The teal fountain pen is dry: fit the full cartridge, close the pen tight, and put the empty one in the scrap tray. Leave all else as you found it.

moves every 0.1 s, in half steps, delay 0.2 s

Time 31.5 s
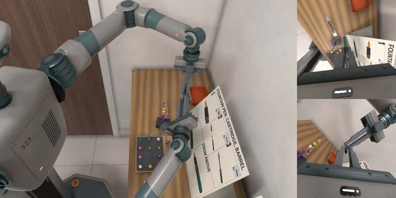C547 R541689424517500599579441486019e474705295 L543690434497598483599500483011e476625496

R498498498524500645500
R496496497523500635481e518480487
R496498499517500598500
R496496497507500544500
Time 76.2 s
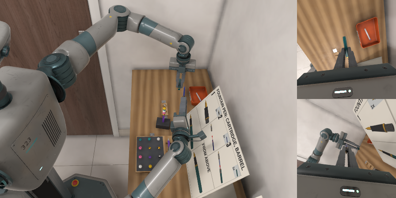C547 R541689423517500599527596495009e469710300 L544713472501600500599499483011e464633503

L512388425e538464478
L506412426
L499436429
L495462444
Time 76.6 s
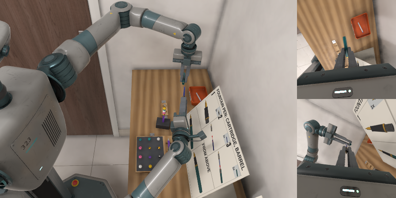C547 R541689423517500599527596495009e469710300 L546694460501600500599499483011e470627500

L492480460
L493492479
hold
hold
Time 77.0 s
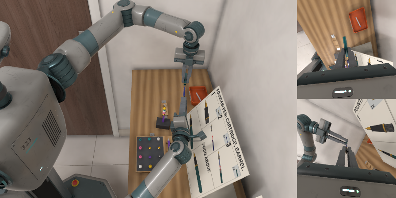C547 R541689423517500599527596495009e469710300 L545690453500600500599500483011e472625498

hold
L497498493
L495498491
L494498485
L495498479
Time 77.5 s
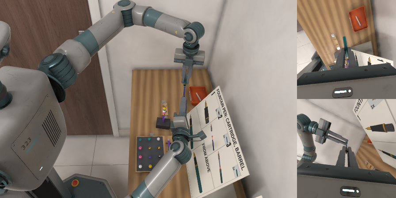C547 R541689423517500599527596495009e469710300 L545690452500600500599500483011e473625498

L494498475
L494498475
L495498479
L494498485
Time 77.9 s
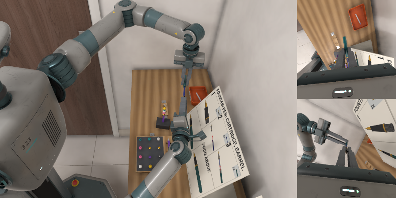C547 R541689423517500599527596495009e469710300 L544690449500600500599500483011e474625497

hold
L497496493
hold
hold
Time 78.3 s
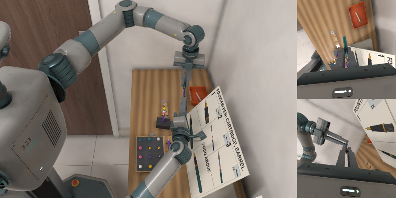C547 R541689423517500599527596495009e469710300 L544690447500600500599500483011e475625497

hold
L495498491
L495498483
L491498466
L491496454
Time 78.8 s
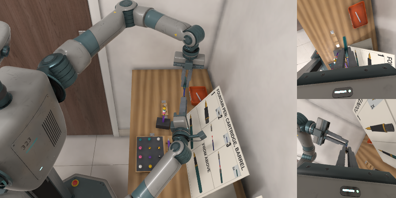C547 R541689423517500599527596495009e469710300 L544690446500600500599500483011e475625496

L490496446
L488496446
L489498454
L491498464
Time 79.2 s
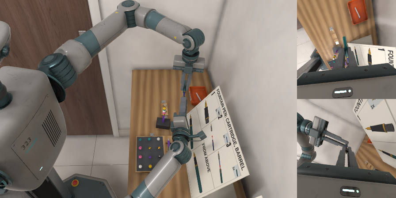C547 R541689423517500599527596495009e469710300 L543690438500600500599500483011e478624494

L494498477e511494492
Le507490493
L495498493
L493498495
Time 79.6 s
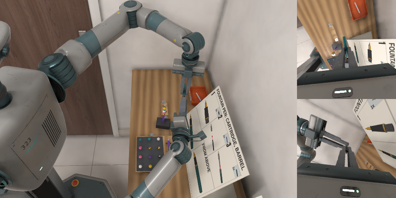C547 R541689422517500599527596495009e469710300 L542690434500600500599500483011e480623493

R498496500 L495498495
L497500495
L499500496
L501498496
